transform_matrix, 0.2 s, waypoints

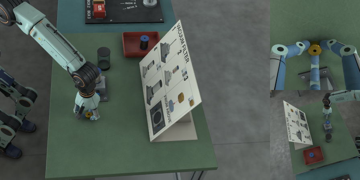R 598 -181 16, 0 1 -100, -87 50 0, 23, tips 0 -20 146, 17 10 146, -16 9 147. Camera 925 -907 1201, -12 60 -79, 96 28 6
matrix: -0.499 -0.866 0.001 0.598 -0.866 0.499 0.007 -0.181 -0.007 0.002 -1.000 0.016; gripper: 0.023; thumb: 0.000 -0.020 0.146; index: 0.017 0.010 0.146; middle: -0.016 0.009 0.147

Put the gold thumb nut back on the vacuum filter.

matrix: -0.499 -0.866 0.002 0.598 -0.866 0.499 0.007 -0.181 -0.007 0.002 -1.000 0.021; gripper: 0.007; thumb: 0.000 -0.005 0.138; index: -0.003 -0.001 0.134; middle: 0.005 -0.003 0.134
